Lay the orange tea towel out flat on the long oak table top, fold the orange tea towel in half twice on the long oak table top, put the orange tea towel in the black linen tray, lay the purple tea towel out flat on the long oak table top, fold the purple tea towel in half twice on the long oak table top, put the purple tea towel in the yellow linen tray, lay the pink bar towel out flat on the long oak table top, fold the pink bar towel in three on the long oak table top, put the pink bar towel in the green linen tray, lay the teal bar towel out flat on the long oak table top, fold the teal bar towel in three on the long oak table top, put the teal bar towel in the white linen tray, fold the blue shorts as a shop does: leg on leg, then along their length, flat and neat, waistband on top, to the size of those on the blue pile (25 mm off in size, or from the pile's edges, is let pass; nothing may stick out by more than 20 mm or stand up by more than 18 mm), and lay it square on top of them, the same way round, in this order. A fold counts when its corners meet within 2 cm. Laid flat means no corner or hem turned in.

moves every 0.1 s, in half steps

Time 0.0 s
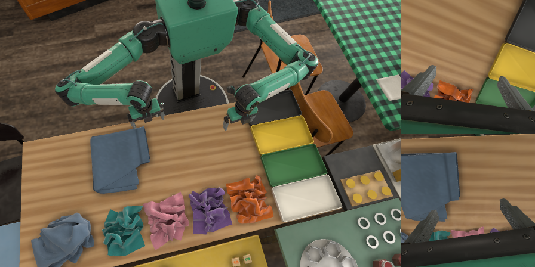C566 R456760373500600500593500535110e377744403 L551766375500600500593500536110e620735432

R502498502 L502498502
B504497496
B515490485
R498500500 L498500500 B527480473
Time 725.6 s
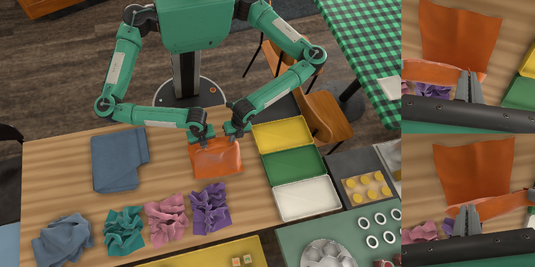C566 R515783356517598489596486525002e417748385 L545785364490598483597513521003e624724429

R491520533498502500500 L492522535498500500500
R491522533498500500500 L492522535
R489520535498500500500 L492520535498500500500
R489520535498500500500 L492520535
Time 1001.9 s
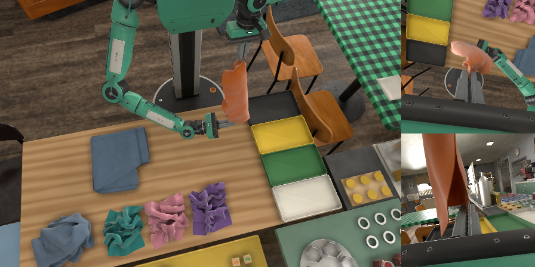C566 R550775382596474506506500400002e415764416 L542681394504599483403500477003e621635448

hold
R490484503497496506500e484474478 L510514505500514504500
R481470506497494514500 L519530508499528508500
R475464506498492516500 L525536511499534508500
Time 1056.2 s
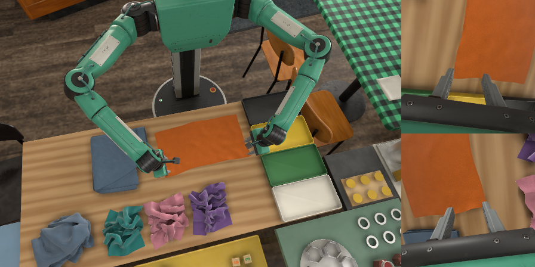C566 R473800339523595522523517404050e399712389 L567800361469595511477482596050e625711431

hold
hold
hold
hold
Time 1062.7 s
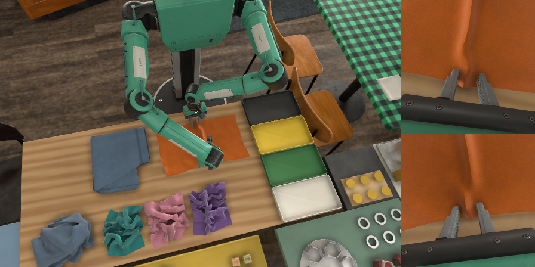C566 R520824351494597524597500526030e450732380 L507824403507597475403500474034e583725410

R498504502500500500497
L502508502500500500497
R500504504500500500497
L502508500500500500497
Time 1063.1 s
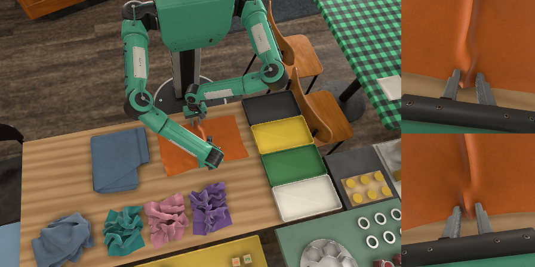C566 R520824351494597524597500526025e449732380 L507824403507597475403500474028e583725410

R500504502500500500497
L502508502500500500497
R498504502502500500497
L502508502500500500497
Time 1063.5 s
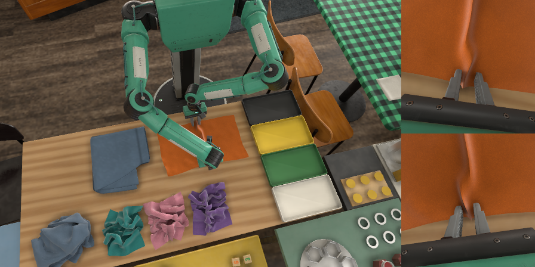C566 R520824351494597524597500526019e449732380 L507824403507597475403500474023e583725410

R500504502500500502497
L502508502500500500497
R500504504500500500497
L502508500502500500497
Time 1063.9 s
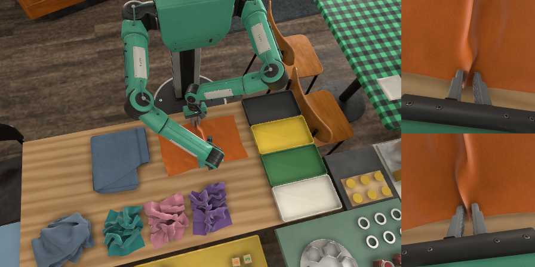C566 R520824351493597524597500526014e450732380 L507824403506597475403500474018e583725410

R498504502500500500497
L500508502500500500497
R498504502500500500497
L502508502500500500497
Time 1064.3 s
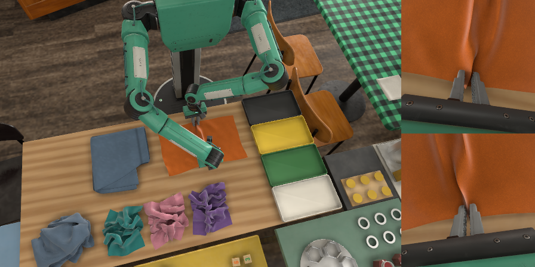C566 R520824351494597524597500526007e449732380 L507824403506597475403500474013e583725410

R500504504500500500497
L502508502500500500497
hold
hold
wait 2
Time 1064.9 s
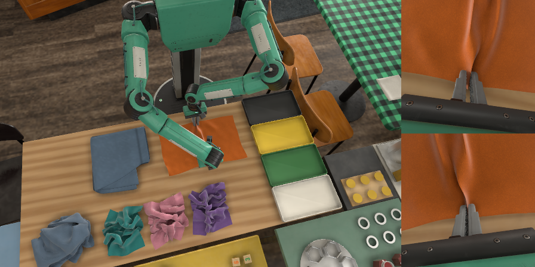C566 R520824351494597524597500526002e449732380 L507824403506597475403500474007e583725410

R500504502500500500497 L500508502500498500497
hold
L500508500500500500497
R500504504502500500504
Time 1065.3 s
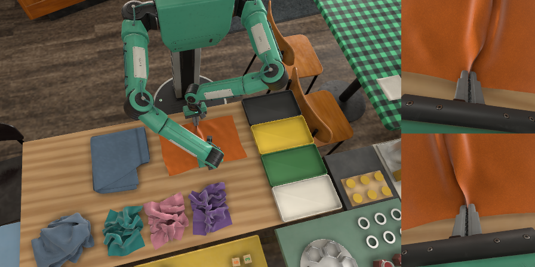C566 R520824351494597524597500526002e449732380 L507824403507597475403500474002e583725410

hold
L500508502500500500504
hold
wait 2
R498488502 L500492500
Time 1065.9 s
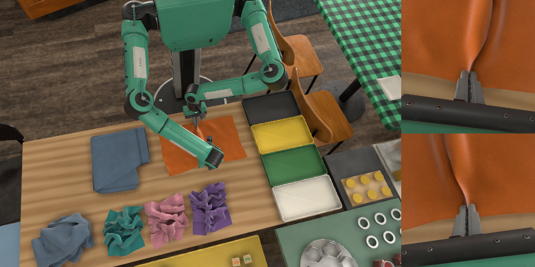C566 R520824351494597524597500526002e450732380 L507824403507597475403500474003e583725410

R498474502 L502478500
R498462502 L502466500
R500460504 L500462504
R500460504 L498460504
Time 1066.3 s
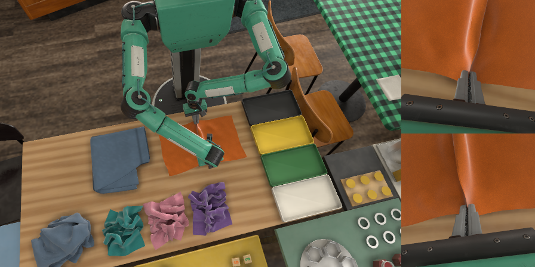C566 R520817351494597525597500526002e447728379 L507817403507597475403500474003e585721411

R500464504 L500462502
R500462502 L502462502e504470502
R500458502e500474498 L502460502e506468503
R499448506 L500452502e506468505
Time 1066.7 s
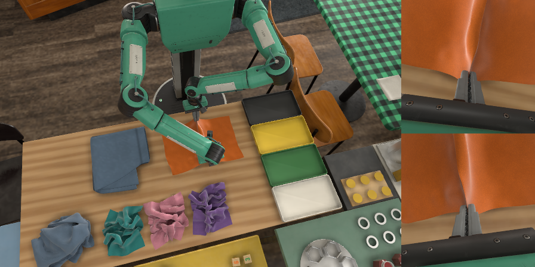C566 R519808351494597525597500526002e446723379 L507809402507597475403500474003e586715411

R500434504 L498440502e510464505
R500436504 L500438502e509464507
R500434500 L500434500e513460507
R500438502 L500438502e511464507
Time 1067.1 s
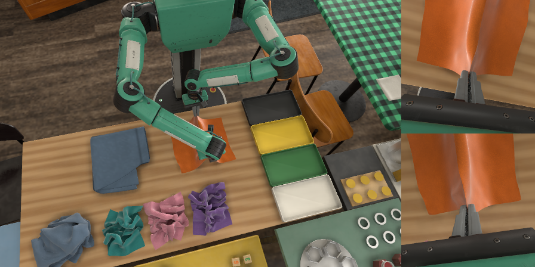C566 R519794352494597525597500526002e444715379 L507795402507597475403500474003e588707412

R502436502 L498436502e511462509
R500438504 L500438502e511464511
R500436504 L502436500e513466511
R500434504 L502434500e513466511
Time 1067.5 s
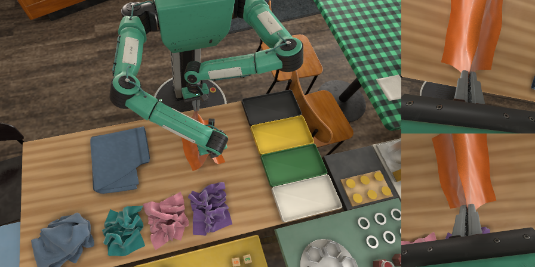C566 R519781352494597525597500526002e442707380 L507781402507597475403500474003e590698415

R502438502 L502438502e511468511
R500438502 L500438502e511468513
R498440504500502500500 L502438502500502500500e513468513
R486462517500512502500 L511460511502512502500
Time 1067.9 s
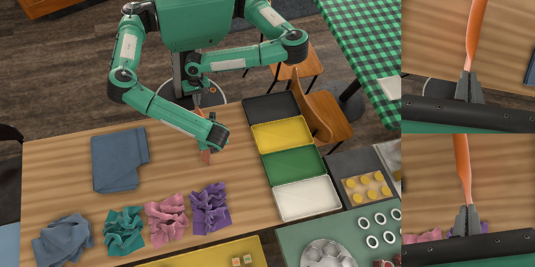C566 R519768352494597525597500524002e441701381 L507769402506597475403500476003e592690417

R475482528499524506500 L520484518502524504500
R471496531501530506500 L524498522501530506500
R473494531502532504500 L526498525499532506500
R473496531502532504500 L526498527501532506500
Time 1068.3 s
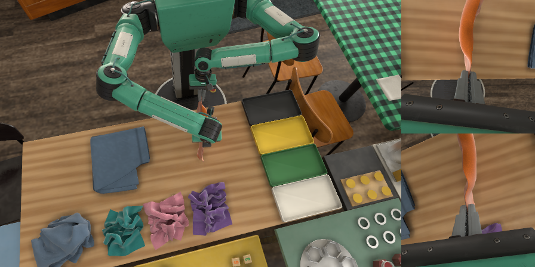C566 R513767359496596526600504503002e432697382 L512768407496597475400496498003e602691421

R471496531501532506500 L526496525502532504500
R471496531501530506500 L526496525502530504500
R473494531501530506500 L526498525499530506500
R473494533501532506500 L526498525501532506500
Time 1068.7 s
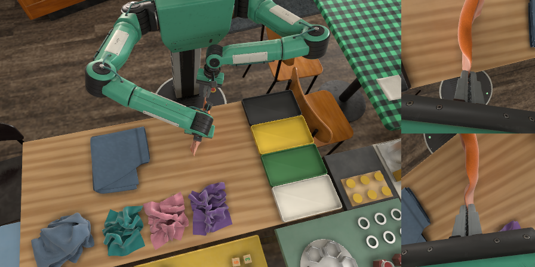C566 R507767365498596527598508480002e424695384 L518767412487597478402492521003e614694426

R471496533502532504500 L528498525501532506500
R471498531502530504500 L526498525501530506500e551512535
R473500531501530506500e469488513 L526498527499530506500
R473498533501532506500e471484513 L526498527502532504500
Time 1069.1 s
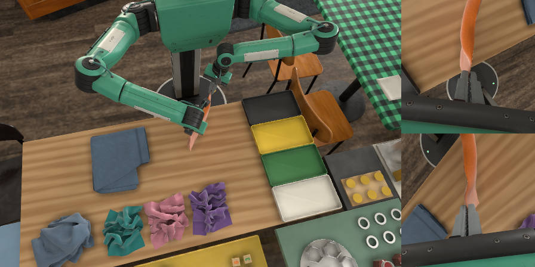C566 R501767371501596528590512458002e416693386 L523767417478596482410488542003e625697434

R473496533502532504500e467486513 L524498526502532504500
R474498542504530504500 L518500522503530506500
R477500550506530505500 L513502515505530507500
R481502552508530505500 L513502513508530505500
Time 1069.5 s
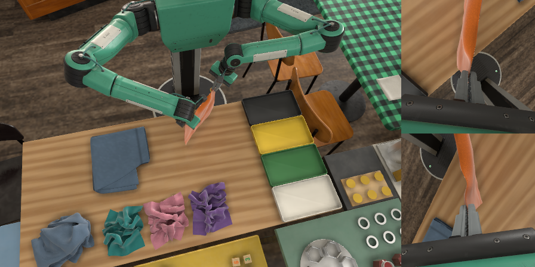C566 R496767381504595531577516439002e408690390 L527768420471595491423482561003e633701440

R483502555508530505500 L513502513508530505500
R482502557508530505500 L511502515506530505500
R480502558508530505500e474492516 L511502515506530505500
R480502558508528505500 L511502513508530505500
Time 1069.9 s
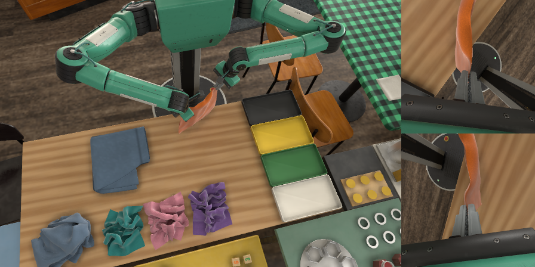C566 R492768392508594534561522424002e401689393 L530768423467594503439477576003e637705443

R482502559508528505500 L513502513508530505500
R482502557508530505500 L513502513506530505500
R482504557508530505500 L513502513506528505500
R483502555506530505500e474492518 L513500513508528505500
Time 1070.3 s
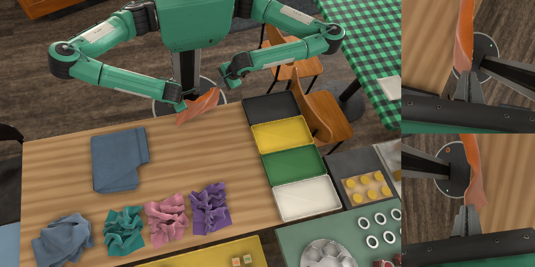C566 R488769404513592537542528414002e394688397 L533769425466593515458471586003e639710445

R481502554506530505500e474492518 L513500513508530505500
R480502556508530505500e472494519 L515502516508530505500
R481506554508528505500 L512506517508528505500
R483522555512516505500 L503522528512518505500
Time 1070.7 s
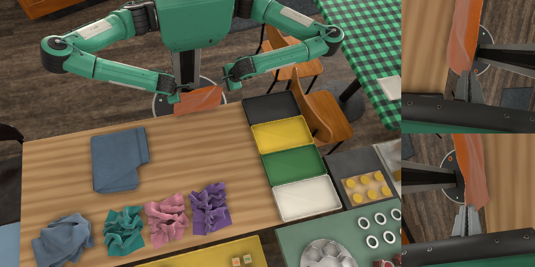C566 R484770416518591538522534409002e388686401 L535770429467590527478464591003e640714446

R487538553516504506500 L494540542516506504500e498528496
R489550551520500506500 L491550547518500504500
R487550551520500504500e504548478 L491548549518500504500
R487548551518500504500e498558480 L489546551518500506500
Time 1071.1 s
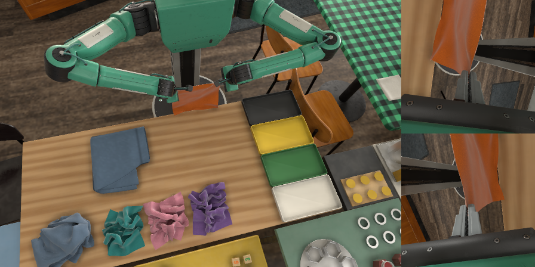C566 R481781426515585551520547414002e389694398 L533780438464585539480452586003e640720445

R487548549516500504500 L489544549516500504500
R493530531510500503500 L493528533510500503500
R499508512 L499508512
hold
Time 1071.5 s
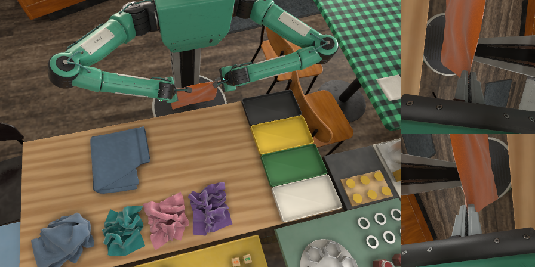C566 R480786432513582555520553417002e389701396 L532786444463582544481447583003e640726446

hold
hold
hold
hold
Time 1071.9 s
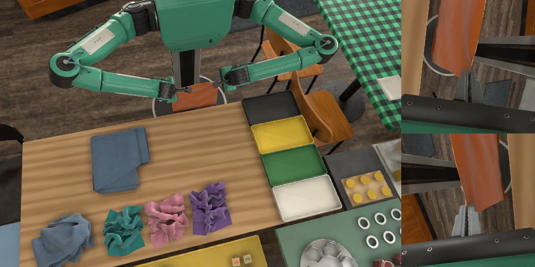C566 R480786432513582555520553417002e389701396 L532786443463582544481447583003e640726446

hold
hold
hold
hold
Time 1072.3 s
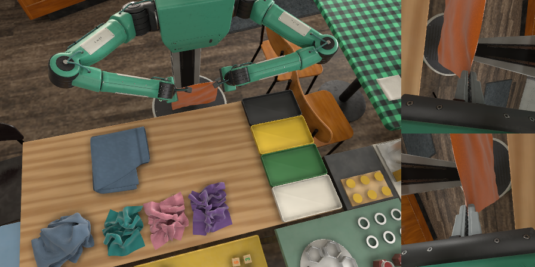C566 R480786432513582555520553417002e389701396 L532786443463582544481447583003e640726446

hold
hold
hold
hold
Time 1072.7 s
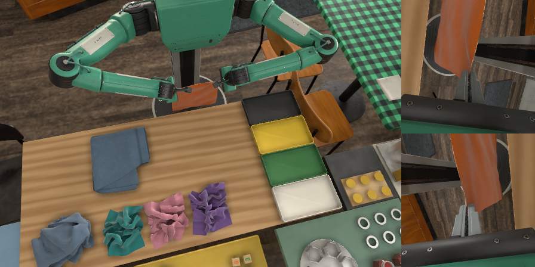C566 R480786432513582555520553417002e389701396 L532786443463582544481447583003e640726446

hold
hold
hold
hold
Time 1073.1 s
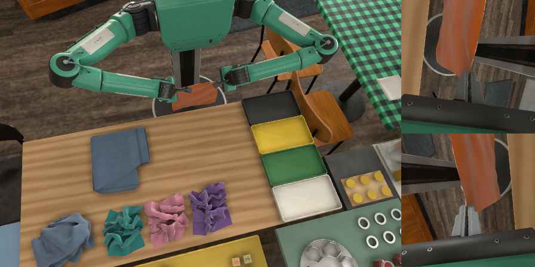C566 R480786432513582555520553417002e389701396 L532786443463582544481447583003e640726446

hold
hold
hold
R506510480 L504510482502500500500
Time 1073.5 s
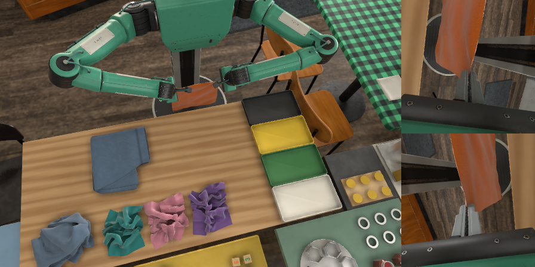C566 R480786431513582555520553417002e389701396 L532786443463582544481447583003e640726446

R512520459502500500500 L510522463
R513526449 L513528453
R511526451 L511526451
R509526453500500500500 L509526453500500500500
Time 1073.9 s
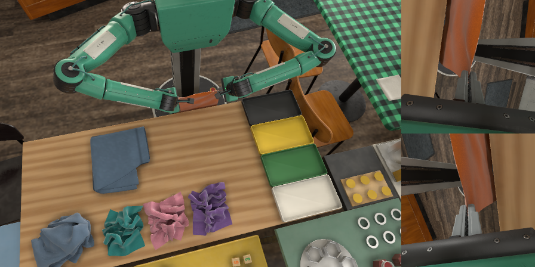C566 R483792420513581557520554418002e392705393 L535792433463581545481446582003e639729444

R509526453 L508526455502500500500
R511524451502500500500e521514486 L510524455
R513522451e526512484 L513522453502500500500e487508487
R513520451 L513522453
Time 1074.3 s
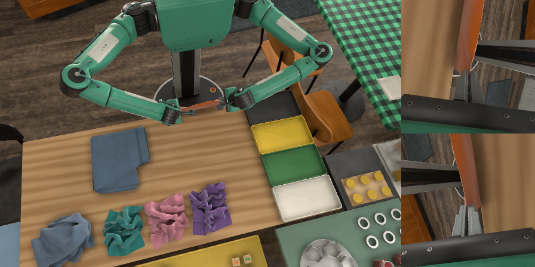C566 R485797409513581558520555419002e396708390 L537797422462580547481444581003e637732442

R511520451500500500500 L511522451
R511522451502502500500 L509522451502500500500
R513520451502502502500 L509522449
R513522453502500502500 L511522451
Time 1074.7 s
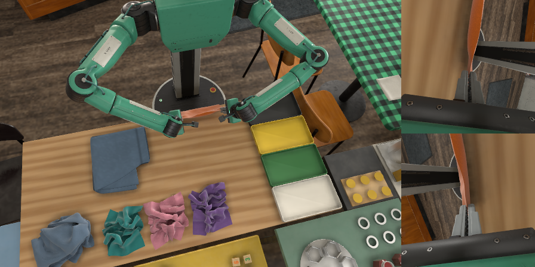C566 R488802398513580559519556420002e401712387 L539802411462579548481443580003e633735439

R515522451 L513520451502500500500
R515520449502500500500e536518485 L515520449
R515516447 L515518447502500500500
R513516447502500500500 L515518445502500500500
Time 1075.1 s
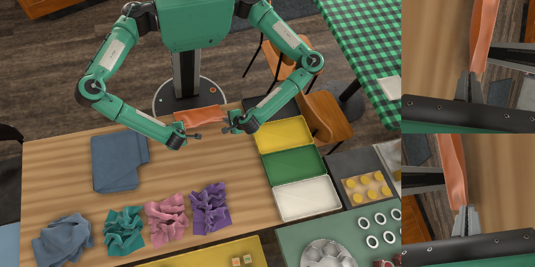C566 R491807387512579560519558421002e408716385 L542807399462578550482441579003e629738435

R513516447504500500500 L515518445504500500500e468508475
R513516447504500500500 L513518447
R513516447 L513516447502500500500
R513516447502500502500 L513518449
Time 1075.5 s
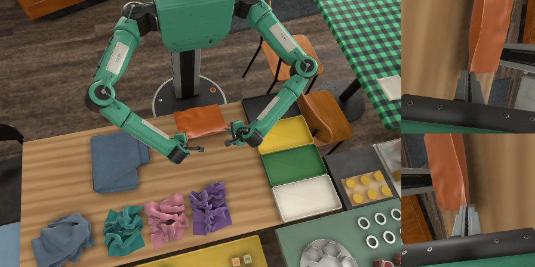C566 R494810375512577563519560422002e415722382 L545811387462576552482439577003e622740430

R513516449502500502500 L513518449502500502500
R512516455502500500500 L511516453502500502500
R510514461502500500500e545524492 L508514459502500500500
R508514465504500500500e547522495 L508514465502500498500
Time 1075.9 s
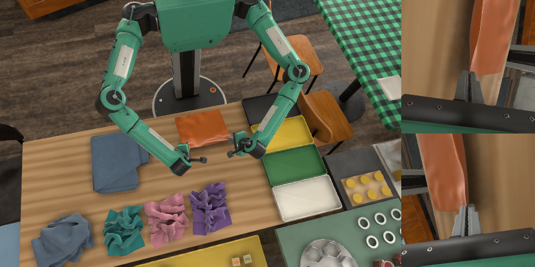C566 R496814365511576564518562424002e424727380 L547815377461575553483437576003e614743426

R508514465 L507514467504500500500
R510514465502500500500 L507514467
R511514465502500502500 L507514467502500500500
R509512467 L509514469
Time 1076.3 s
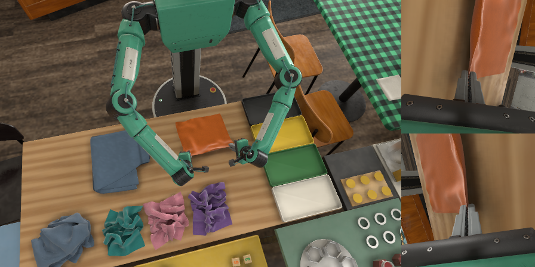C566 R498817356511574566518564425002e433732380 L549818369460574555483435574003e606746422

R507510473 L509512473
R505510474 L507510475
R504510476 L506510477
R503506486 L503506488
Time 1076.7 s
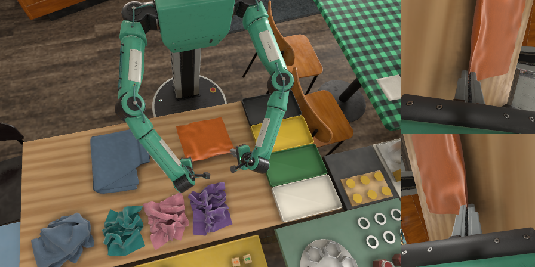C566 R499820351511574566518564425002e440736380 L551821363461574555483435574003e597748419

hold
hold
R500498504
hold
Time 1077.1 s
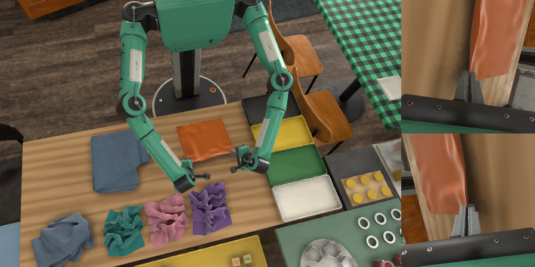C566 R499820350511575566518564425002e441737380 L551821363461574555483436574003e597748418

hold
hold
hold
R500496504500500500515 L500498504500500500514
R500496504500500500513
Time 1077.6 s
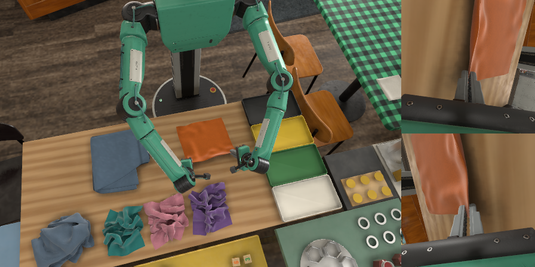C566 R499820350511574566518564425017e441737380 L551821363461574555483435574005e597748418

R500498502
hold
hold
hold
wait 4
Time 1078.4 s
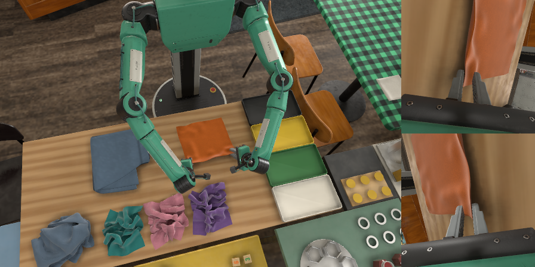C566 R499820350511574566518564425015e441737380 L551821363461574555483435574017e597748418

R500496496 L502496496
R503496488 L503496488
R503496486 L504496484
R503498486 L504498484
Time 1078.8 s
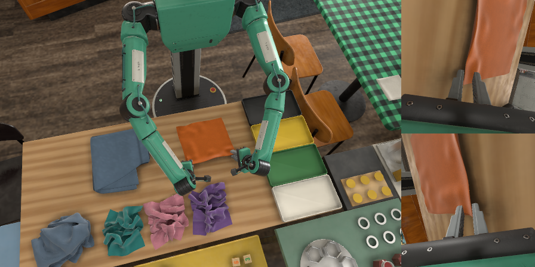C566 R500820347511574566518564425015e444738380 L552821360461574555483435574017e593748417

R504496484 L504496484
R504494482 L504494484
R506486478494500499500 L506486478494500499500
R507480475490500497500 L507480475490500497500
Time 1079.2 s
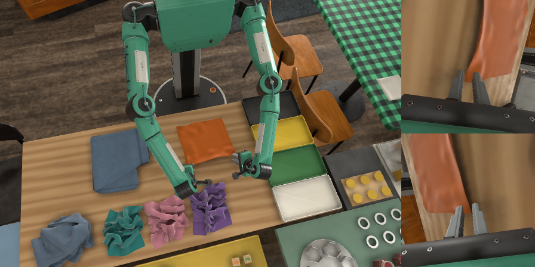C566 R501818342511576564518562424015e450740381 L553819355461575553483437576017e585748415

R507474473488500497500 L507474473488500497500
R507476475488500497500 L506476477488500497500
R504484484 L505482488
hold
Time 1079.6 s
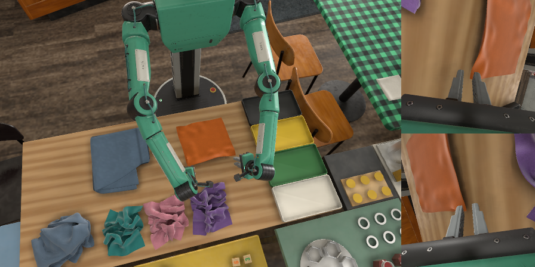C566 R502815337513579560519557420015e452738381 L554815350462579549482442579017e582745413

hold
hold
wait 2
R499496506
R499496508
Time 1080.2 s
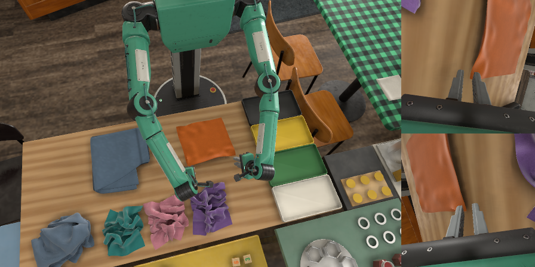C566 R502815337513579560519557420015e452738381 L554816350462579549482442579017e582745413

hold
hold
hold
R497486510490500499532 L499486510490500497531
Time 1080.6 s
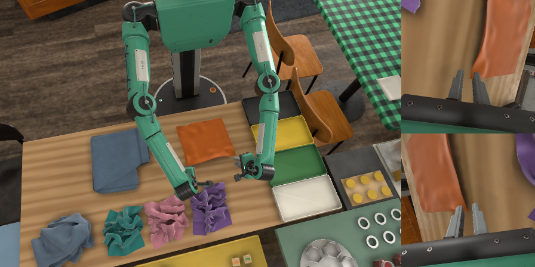C566 R502815338513580559519556420016e451737381 L553816350462579548481443580018e582745413

R494474518482500496500 L498474518482500494500
R492464521478500496500 L500462524478500496500
R495460526477500494500e432438497 L495458526474500495500
R496456524473500493500 L495454526470500495500
